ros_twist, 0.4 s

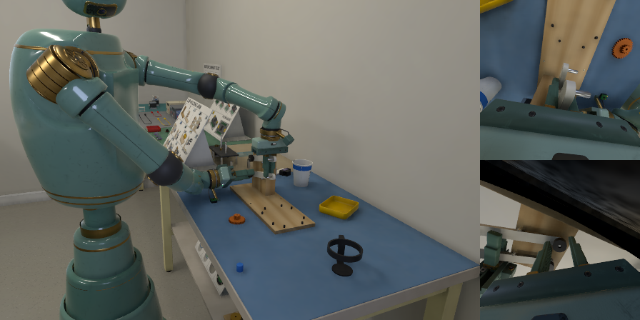R 493 135 66, 94 35 1, -27 74 -61, 34. L 551 36 105, -1 0 -100, -94 -34 1, 8. Base. Camera 398 -1022 486, 5 95 -30, 100 -5 2

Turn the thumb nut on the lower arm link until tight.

right_twist: {linear: {x: 0.000, y: 0.002, z: 0.001}, angular: {x: -1.88, y: -0.68, z: -0.01}}
right_gripper: {position: 0.033}
left_twist: {linear: {x: 0.000, y: 0.000, z: 0.000}, angular: {x: 0.00, y: 0.00, z: 0.00}}
left_gripper: {position: 0.007}
cmd_vel: {linear: {x: 0.000, y: 0.000}, angular: {z: 0.000}}
